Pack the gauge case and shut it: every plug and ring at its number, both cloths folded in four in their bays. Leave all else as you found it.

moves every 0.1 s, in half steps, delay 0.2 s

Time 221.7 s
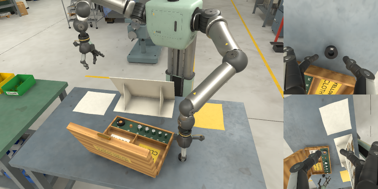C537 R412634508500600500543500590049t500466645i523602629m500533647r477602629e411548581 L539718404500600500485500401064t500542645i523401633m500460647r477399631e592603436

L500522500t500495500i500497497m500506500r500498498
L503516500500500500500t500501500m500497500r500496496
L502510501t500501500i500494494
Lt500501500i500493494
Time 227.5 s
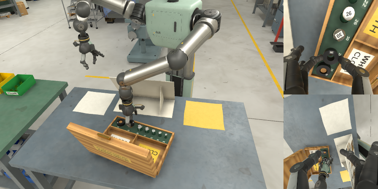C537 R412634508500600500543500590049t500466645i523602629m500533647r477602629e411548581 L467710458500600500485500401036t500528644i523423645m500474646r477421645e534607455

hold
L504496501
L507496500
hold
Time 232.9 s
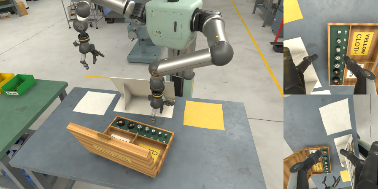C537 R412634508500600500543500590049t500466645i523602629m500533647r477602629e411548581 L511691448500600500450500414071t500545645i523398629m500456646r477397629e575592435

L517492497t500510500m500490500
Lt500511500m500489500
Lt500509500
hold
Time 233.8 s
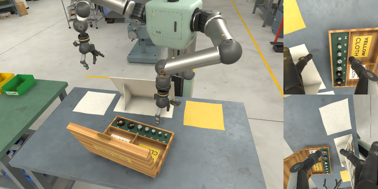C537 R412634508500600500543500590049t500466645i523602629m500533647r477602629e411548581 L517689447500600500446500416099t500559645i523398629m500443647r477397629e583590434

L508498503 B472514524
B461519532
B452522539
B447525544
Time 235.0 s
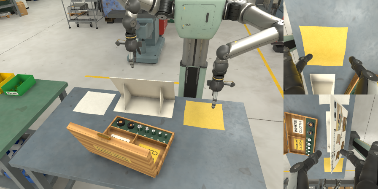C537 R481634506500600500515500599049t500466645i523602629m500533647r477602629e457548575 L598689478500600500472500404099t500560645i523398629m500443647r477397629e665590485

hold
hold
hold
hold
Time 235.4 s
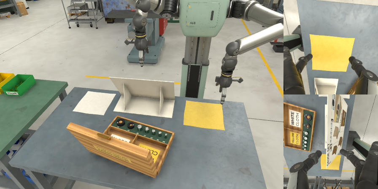C537 R491634507500600500511500599049t500466645i523602629m500533647r477602629e464548574 L609689484500600500477500403099t500560645i523398629m500443647r477397629e675590494

hold
hold
hold
hold
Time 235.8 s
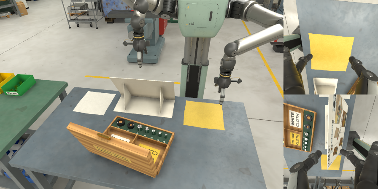C537 R489634506500600500511500599049t500466645i523602629m500533647r477602629e464548575 L608689484500600500477500403099t500560645i523398629m500443647r477397629e675590494

hold
hold
Lt500501500i500501501m500499500r500501501
Lt500505501i500508506m500495501r500508506
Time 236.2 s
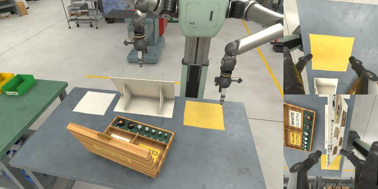C537 R489634507500600500511500599049t500466645i523602629m500533647r477602629e464548575 L608689484500600500477500403099t500560645i523398629m500443647r477397629e675590494

Lt500510501i500515511m500492501r500514510
Lt500513500i500523514m500491501r500520513
Lt500509500i500521511m500489499r500521511
hold
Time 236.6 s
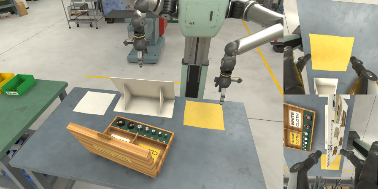C537 R489634507500600500511500599049t500466645i523602629m500533647r477602629e464548575 L608689484500600500477500403110t500564646i523405635m500437647r477405635e676590494

Lt500504499
hold
hold
Rt500497501i500499501m500502501r500499501 Lt500501500
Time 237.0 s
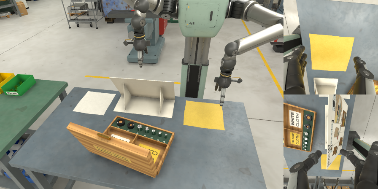C537 R489634507500600500511500599049t500466645i523602629m500533647r477602629e464548575 L608689484500600500477500403126t500574645i523425646m500427647r477425646e676590494

Rt500487504i500492506m500512503r500492506
Rt500477504i500486511m500522503r500486511
Rt500467501i500481513m500533500r500480513
Rt500472498i500481511m500530497r500481511
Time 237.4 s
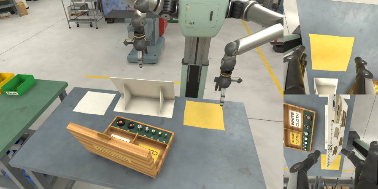C537 R489634507500600500511500599071t500455648i523595635m500544650r477595635e464548575 L608689484500600500477500403126t500576645i523426646m500427646r477426646e676590494

Ri500487506
Rt500488496i500491503r500492503
hold
Rt500496499
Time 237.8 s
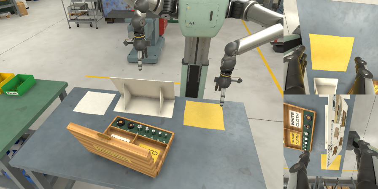C537 R489634507500600500511500599126t500429647i523576646m500573647r477577646e464548575 L608689484500600500477500403126t500576645i523426646m500427646r477426646e676590494

R514500501t500499500i500499501m500499500r500499501 Lt500499501i500502501m500501501r500502501
R536502499500502500500t500505502i500497501m500497501r500497501 L504500501t500495502i500504501m500503501r500504501e495492496
R560504496t500501500i500498500m500499500r500498500e518494468 Lt500498500i500502500m500502500r500502500e497490498
R579506493500504500500t500504499i500496499m500497499r500495499e523488458 L506498499t500496500i500504500m500504500r500504500
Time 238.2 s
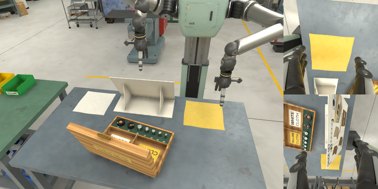C537 R491634506500600500511500599126t500425645i523574647m500573647r477574647e464548574 L608689484500600500477500403126t500576645i523427647m500427647r477427647e676590494

R591506489i500496499m500496499r500497499e532486449 L506500499i500504500m500503500r500504500
R593512491500504500500t500503499i500496500m500496500r500496500e537494445 L509506501t500497499i500504500m500504500r500504500
R593508488500504500500t500504499i500495500m500495500r500495500e540494445 L508502499t500494499i500504499m500503499r500504499
R593510491500504500500i500495500m500495500r500495500e543496444 L506500499i500504499m500503499r500504499
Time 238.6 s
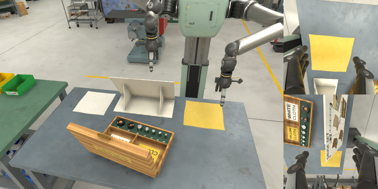C537 R511637504500600500514500599120t500430645i523568647m500568647r477568647e471546564 L609690483500600500477500403120t500570646i523433647m500432647r477433647e676589494

R593512493498504499500t500506500i500495500m500495500r500493500e545498444 L503500500t500495500i500504500m500505500r500504500
R591510494498504499500t500508500i500495500m500496500r500496500e549500446 L504500498t500494500i500505500m500505500r500506500
R591508494501504498500t500510500i500495500m500496500r500496500e553500447 Lt500491500i500506500m500507500r500506500
R590506491501504498500t500508500i500495500m500496500r500496500 L504502501t500491500i500505500r500505500
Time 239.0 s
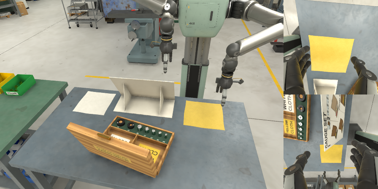C537 R531639502499600500517500599108t500436645i523561647m500562647r477561647e481545552 L610690483500600500477500403108t500564645i523438647m500438647r477438647e677589494

R591506489498504499500t500507500i500495500m500493500r500493500 L503502500t500493500i500505500m500506500r500506500
R591508489498504499500t500506500i500495500m500495500r500496500 L503504500t500494499i500506500m500505500r500506500
R590512491500504500500t500506500i500493500m500494500r500494500 L502504501t500494499i500508500m500507500r500506500
R587514492500504500500t500506500i500495500m500495500 L502506501t500494500r500506500
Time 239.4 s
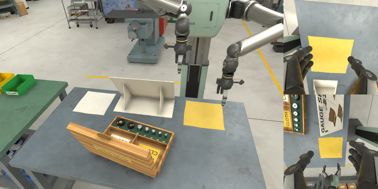C537 R550641499500600500520500598092t500445645i523555647m500555647r477555647e494545541 L611691482500600500476500403092t500555645i523445646m500445647r477446646e677590494

R580526491498504499500t500506500i500493500m500493500r500493500e568516458 L502508501t500494500i500506500m500507500r500506500
R571544490498504499500t500506500m500491500r500491500e564526460 L500510503t500493500i500505500r500506500
R550564492t500506500i500495500m500490500r500489500e550540462 L498514503t500493500i500505500m500505500r500506500
R526580492t500506500i500495500m500495500r500495500e531552468 L495516504t500493500i500505500m500505500r500506500
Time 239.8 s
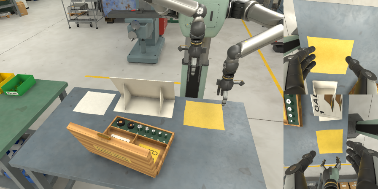C537 R567646497499600500523500597081t500451645i523549647m500549647r477549647e505547534 L611693482500600500477500403080t500549645i523452646m500452647r477452646e677590494

R507588493t500507500i500495500m500495500r500495500e515556472 L493516503t500493500i500505500m500505500r500505500
R497592498i500495500m500495500r500496500e510560475 L492516504t500495500i500505500m500505500r500505500
R494592501t500506500i500495500m500495500r500495500e508560479 L492516504t500496500i500505500m500505500r500505500
R493592500i500495500m500496500r500496500e508562481 L494520505t500497500i500505500m500505500r500505500
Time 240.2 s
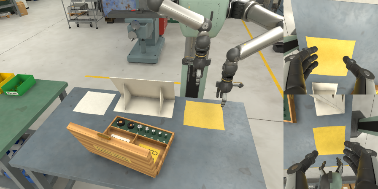C537 R572664494499600500524500597066t500457645i523543647m500541647r477541647e513557527 L611697482500600500477500403067t500542645i523458646m500457647r477459646e676592494

R494588498t500505500i500495500m500495500r500495500e509560484 L493520503t500496500i500505500m500505500r500505500
R494592498i500495500e511562485 L493520503i500505500m500505500
R494590498t500504500i500495500m500496500r500496500 L492518504t500495500i500505500m500505500r500504500
R494590498t500502499i500499500m500499500r500499500 L491520506t500497500i500501500m500501500r500501500
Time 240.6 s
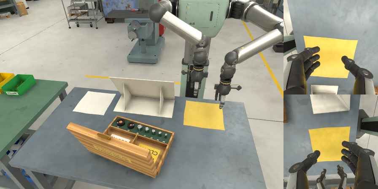C537 R571684494499600500524500597056t500462645i523537647m500536647r477536647e515570522 L609701482500600500477500403057t500538645i523463646m500463647r477464646e674595494

R496590499t500509498i500497499m500496499r500496499 L492526504t500492499i500503500m500503500r500504500
R496588499t500502500i500499500m500498500r500498500 L493536503t500498500m500503500r500502500
R494584501t500502500i500499500 L495550504t500495499i500503500r500503500
R496578502t500508499i500495500m500495500r500495500 L498564503t500489498i500507499m500507499r500506499
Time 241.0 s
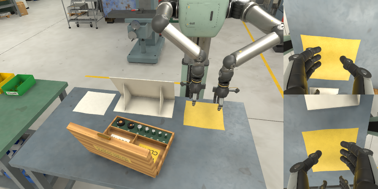C537 R570705493500600500523500597047t500468644i523534646m500532646r477532646e518584520 L608707482500600500477500403048t500533645i523467646m500466647r477467646e671598493

R498562503t500499500i500497500m500499500r500499500 L499562502t500501500i500501500m500501500r500501500
R500542503e506544505 L499546502
R500522503t500496501e499532504 L500526503
R498508503
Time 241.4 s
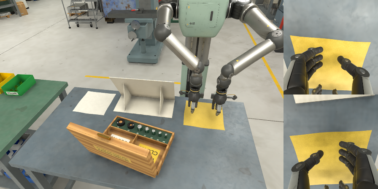C537 R570720492500600500523500597042t500470644i523531646m500530647r477530647e522597520 L607720482500600500476500403040t500528644i523471646m500470646r477471646e668606494

R499500502
hold
hold
hold
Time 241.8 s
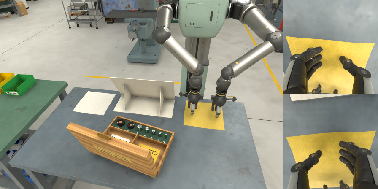C537 R570722492500600500523500597046t500467645i523531646m500530647r477531647e521601521 L608722483500600500477500403046t500532645i523469646m500469647r477469646e667608494

hold
L498498503
L496498505
hold
L498498503
hold
L499498502
